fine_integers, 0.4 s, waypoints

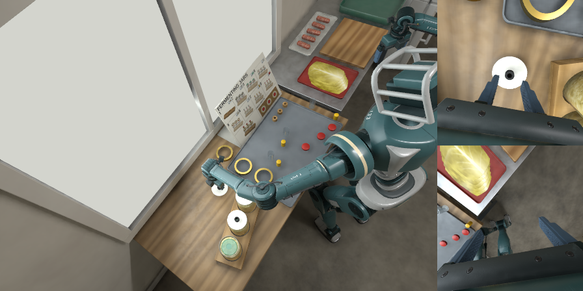R 379 -335 285, 0 0 -100, -17 -99 0, 110. L 354 647 60, 0 0 -100, -94 -35 0, 44. Base. Camera -214 710 1400, 49 -11 -87, -49 -86 -16
37880,-33500,28543,-31279,2682,-31,11000,35436,64694,6016,25758,-17955,3,4383,0,0,0

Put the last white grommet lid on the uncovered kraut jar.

37873,-33497,28545,-31281,2682,-30,11000,35453,64722,2787,25814,-17858,29,4382,-1,0,0
